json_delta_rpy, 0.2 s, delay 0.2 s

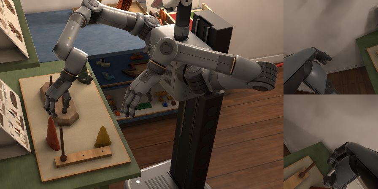R 619 44 258, -1 0 -100, 97 23 -1, 31, tips 16 23 124, 26 71 125, 6 70 125, -13 40 67. L 416 314 417, 0 0 -100, -96 -28 0, 96, tips 17 13 122, 29 -106 123, 6 -107 125, -18 -107 121. Camera 964 1304 1297, -40 -70 -59, -89 46 5

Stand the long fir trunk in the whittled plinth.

{"right": {"position": {"x": 5.6, "y": 14.9, "z": -6.1}, "rotation": {"roll": 0.0, "pitch": 0.0, "yaw": 3.3}}}
